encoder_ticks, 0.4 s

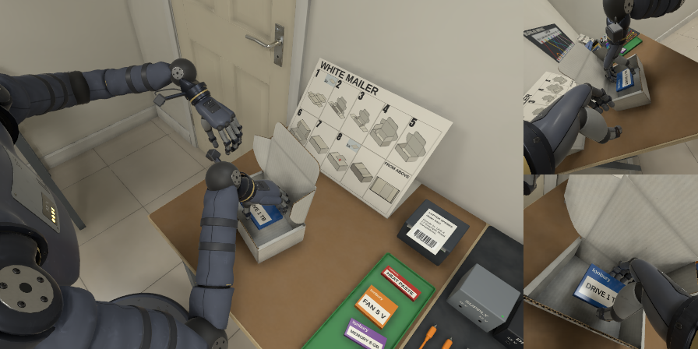R joints 30 13 -44 107 3 -95 48, 530 -58 865, 0 -1 -100, 100 -6 0, 69, tips 16 5 124, 21 88 125, 4 89 125, -13 90 121, -27 84 109. L joints 45 47 -46 99 93 -62 -40, 525 143 934, 6 -20 -98, -28 94 -21, 40, tips 15 -19 125, 21 -74 125, 4 -74 125, -13 -75 122, -27 -77 109. Torso joints 704. Base. Camera 245 -478 1569, 37 55 -75, 84 -55 1
2395,2197,1548,3261,2085,971,2595,69,16,5,124,21,88,125,4,89,125,-13,90,121,-27,84,109,2565,2585,1525,3178,3104,1340,1588,40,15,-19,125,21,-74,125,4,-74,125,-13,-75,122,-27,-77,109,704,0,0,2048

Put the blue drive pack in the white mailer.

2351,2206,1535,3220,2057,1053,2611,55,15,24,123,21,75,125,4,84,125,-13,88,122,-27,84,109,2565,2585,1525,3178,3104,1341,1588,40,15,-19,124,21,-74,125,4,-74,125,-13,-76,122,-28,-77,109,704,0,0,2048
